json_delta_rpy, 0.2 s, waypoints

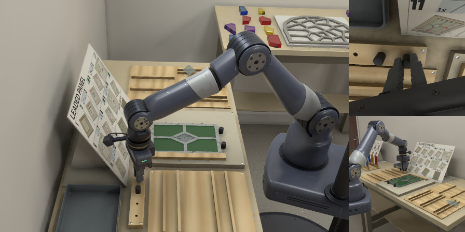R 527 330 26, 0 0 -100, 63 -78 0, 14. Base. Camera 162 1225 966, 23 -77 -60, -95 -31 4

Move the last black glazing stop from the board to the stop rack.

{"arm": {"position": {"x": 0.0, "y": -0.6, "z": -1.9}, "rotation": {"roll": 0.1, "pitch": -0.1, "yaw": 0.0}, "grip": 0.00}, "base": {"forward": -0.1, "left": 0.1, "turn_left": 0.0}}
